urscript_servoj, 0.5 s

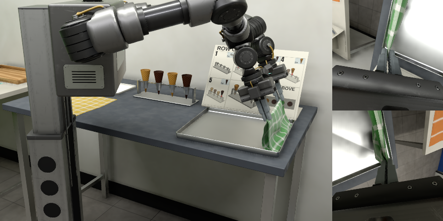R joints 108 0 -125 87 -66 -3 113, 619 -96 969, 38 -19 -91, 81 -41 42, 3. L joints 102 11 -124 67 -43 9 37, 728 120 968, 37 -19 -91, -81 41 -42, 6. Torso joints 756. Base. Camera 276 -1214 1369, 1 95 -32, 100 -1 0
servoj([1.8838, -0.0067, -2.1743, 1.5176, -1.1573, -0.0569, 1.9725]) # right
rq_move(249) # right
servoj([1.7852, 0.1937, -2.1726, 1.1729, -0.7494, 0.1593, 0.6449]) # left
rq_move(242) # left
set_torso([0.756])
set_base([0.000, 0.000, 0.0000])

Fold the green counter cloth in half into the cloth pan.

servoj([1.8007, -0.0795, -2.1919, 1.6347, -1.1651, -0.1705, 2.1696]) # right
rq_move(250) # right
servoj([1.7207, 0.3328, -2.1488, 1.4339, -0.7193, -0.0603, 0.6698]) # left
rq_move(252) # left
set_torso([0.754])
set_base([0.000, 0.000, -0.0003])
